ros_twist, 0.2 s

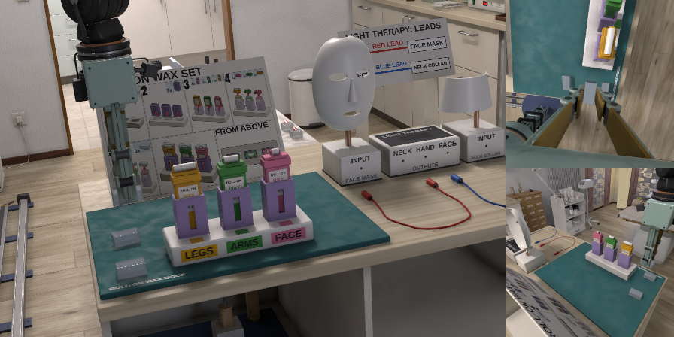R 517 -458 157, 1 -1 -100, 0 -100 1, 26. Camera 445 -1718 609, 22 92 -33, 96 -27 -8

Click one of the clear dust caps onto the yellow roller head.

twist: {linear: {x: 0.118, y: -0.023, z: 0.193}, angular: {x: 0.00, y: 0.00, z: 0.00}}
gripper: {position: 0.016}
